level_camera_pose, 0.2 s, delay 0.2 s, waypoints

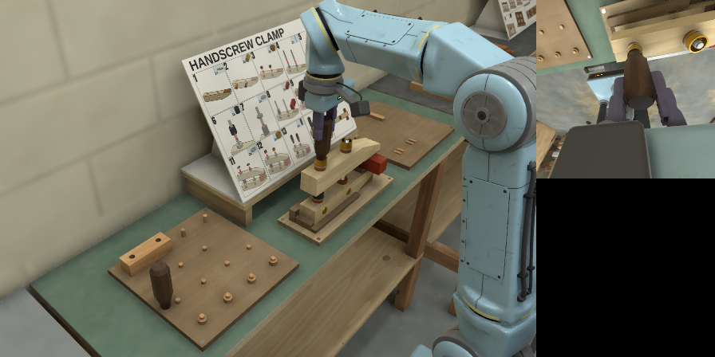R 98 443 792, 0 100 0, 64 0 76, 29. Base. Camera 665, 0 57 82, 100 0 0
R524611448500600500564500576029 B500500500

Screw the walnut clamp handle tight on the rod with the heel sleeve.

R523611450500600499600500508000
